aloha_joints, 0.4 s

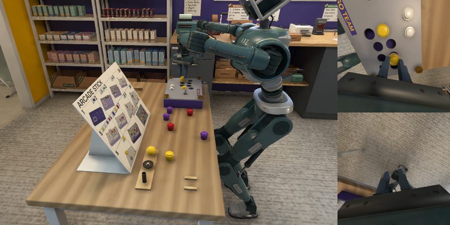R joints 113 95 -102 124 -85 100 82, 310 -409 123, 0 0 -100, -79 -61 0, 25. L joints 105 5 -102 88 -75 80 -35, 419 -54 101, 0 0 -100, 90 -43 0, 23. Torso joints 326. Base. Camera 378 1232 572, 8 -87 -49, -100 -10 0
[1.827, 0.080, -1.783, 1.536, -1.304, 1.396, -0.608, 0.21, 1.975, 1.658, -1.776, 2.169, -1.485, 1.753, 1.439, 0.22, 0.326, 0.000, 0.000, 0.000]

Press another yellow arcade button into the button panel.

[1.811, 0.079, -1.795, 1.540, -1.320, 1.380, -0.603, 0.00, 1.975, 1.658, -1.776, 2.169, -1.485, 1.754, 1.439, 0.22, 0.326, 0.000, 0.000, 0.000]
